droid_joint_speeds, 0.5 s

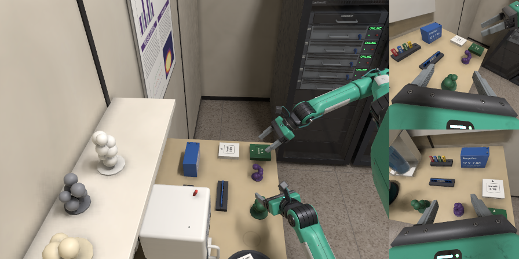R joints -47 65 23 133 -136 38 23, 442 -407 218, 71 21 -67, 28 -96 -1, 77. L joints 18 14 -57 117 -157 51 2, 436 -151 201, 39 -80 -46, -90 -44 0, 91. Torso joints 856. Camera 581 615 1158, 12 -75 -65, -99 -12 -5

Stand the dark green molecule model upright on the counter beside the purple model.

done
